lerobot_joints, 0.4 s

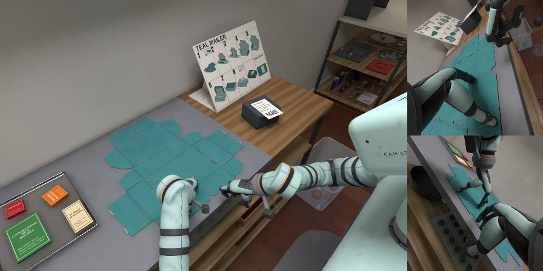R joints 34 27 -48 135 47 -120 91, 384 -43 884, 13 4 -99, 94 30 14, 22, tips 13 16 90, 14 64 91, 5 36 63. L joints 39 17 -24 103 71 -100 20, 491 35 862, 1 -2 -100, -57 82 -2, 81, tips 15 12 103, 18 -90 104, 5 -89 104. Torso joints 235. Base. Camera 131 331 1575, 52 -51 -68, -70 -72 0
{"right_j1.pos": 34.5, "right_j2.pos": 27.2, "right_j3.pos": -48.2, "right_j4.pos": 135.3, "right_j5.pos": 46.6, "right_j6.pos": -119.6, "right_j7.pos": 91.3, "right_grip.pos": 27, "right_thumb_x.pos": 13.2, "right_thumb_y.pos": 15.6, "right_thumb_z.pos": 90.1, "right_index_x.pos": 13.6, "right_index_y.pos": 63.8, "right_index_z.pos": 91.4, "right_middle_x.pos": 5.3, "right_middle_y.pos": 36.5, "right_middle_z.pos": 62.6, "left_j1.pos": 38.8, "left_j2.pos": 16.9, "left_j3.pos": -23.6, "left_j4.pos": 102.9, "left_j5.pos": 70.6, "left_j6.pos": -99.6, "left_j7.pos": 20.2, "left_grip.pos": 100, "left_thumb_x.pos": 15.2, "left_thumb_y.pos": 11.9, "left_thumb_z.pos": 102.6, "left_index_x.pos": 17.9, "left_index_y.pos": -89.5, "left_index_z.pos": 104.1, "left_middle_x.pos": 5.1, "left_middle_y.pos": -88.7, "left_middle_z.pos": 104.5, "t1.pos": 234.9, "forward.pos": 0.0, "left.pos": 0.0, "turn_left.pos": 0.0}

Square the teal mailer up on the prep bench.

{"right_j1.pos": 34.5, "right_j2.pos": 27.2, "right_j3.pos": -48.2, "right_j4.pos": 135.3, "right_j5.pos": 46.7, "right_j6.pos": -119.6, "right_j7.pos": 91.2, "right_grip.pos": 28, "right_thumb_x.pos": 13.2, "right_thumb_y.pos": 15.4, "right_thumb_z.pos": 90.2, "right_index_x.pos": 13.3, "right_index_y.pos": 63.6, "right_index_z.pos": 91.2, "right_middle_x.pos": 5.2, "right_middle_y.pos": 36.5, "right_middle_z.pos": 61.9, "left_j1.pos": 38.9, "left_j2.pos": 16.9, "left_j3.pos": -23.8, "left_j4.pos": 102.3, "left_j5.pos": 70.4, "left_j6.pos": -99.7, "left_j7.pos": 20.2, "left_grip.pos": 100, "left_thumb_x.pos": 13.4, "left_thumb_y.pos": 5.6, "left_thumb_z.pos": 103.4, "left_index_x.pos": 18.0, "left_index_y.pos": -89.5, "left_index_z.pos": 104.2, "left_middle_x.pos": 2.1, "left_middle_y.pos": -90.7, "left_middle_z.pos": 105.5, "t1.pos": 234.7, "forward.pos": 0.0, "left.pos": 0.0, "turn_left.pos": 0.0}
